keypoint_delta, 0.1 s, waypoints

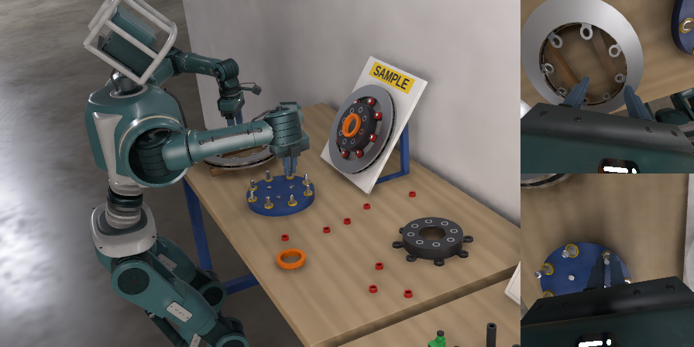R -27 916 1791, -8 98 19, 92 0 39, 11. L -185 841 1962, 1 100 0, -26 0 -96, 62. Base. Camera 968, -6 45 89, 99 13 0

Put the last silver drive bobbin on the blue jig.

R500501500492501496509501503 L500500501 B500500500
